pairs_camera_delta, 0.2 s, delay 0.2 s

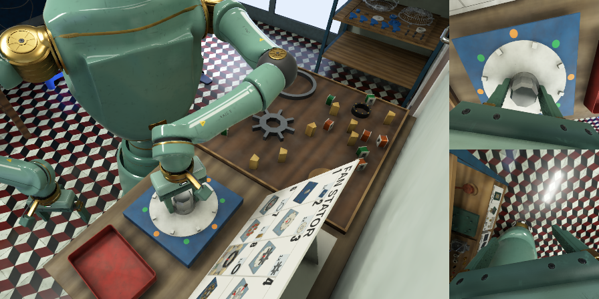R -478 205 911, -1 66 76, -100 -2 0, 110. L -100 125 727, -1 66 75, -87 37 -34, 57. Base. Camera 1491, 1 -66 -75

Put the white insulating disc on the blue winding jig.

R: position x=+0 y=+0 z=+0 | L: position x=-1 y=+1 z=+0 rotation rx=+0.1 ry=+0.0 rz=+0.0 grip=+13 | base forward=+0 left=+0 turn_left=+0.0
